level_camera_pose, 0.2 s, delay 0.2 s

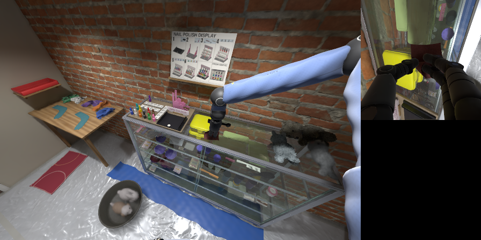R 241 624 607, 16 91 37, -37 40 -84, 8, tips 0 -17 176, 15 14 178, -15 14 178. Base. Head 0 40. Camera 1770, 0 65 76, 100 0 0
R560656402516591537463540416008t500500500i500500500m500500500 B500500500 E500500

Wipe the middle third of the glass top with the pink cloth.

R560658402516591537463540416010t500499500i500501500m500501500 E501500
